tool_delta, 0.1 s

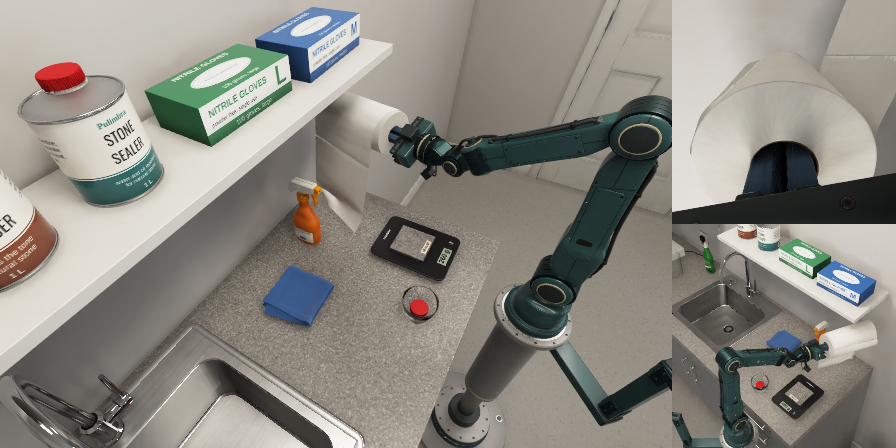R 101 499 794, -66 9 75, -65 44 -62, 7. Camera 819, -3 73 69, 100 4 0

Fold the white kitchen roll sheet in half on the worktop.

R509493498499502499519
